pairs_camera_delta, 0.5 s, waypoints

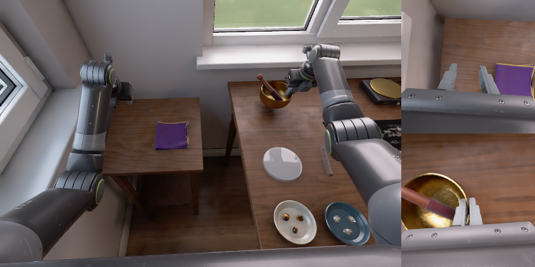R 360 -165 798, -7 33 94, 100 -3 8, 5. L -282 -117 714, -10 16 98, 100 2 10, 40. Camera 1374, 0 -60 -80

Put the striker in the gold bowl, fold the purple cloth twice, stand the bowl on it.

R: position x=-190 y=+28 z=-23 rotation rx=+0.0 ry=-10.3 rz=-12.4 grip=-5 | L: position x=+0 y=+0 z=+0
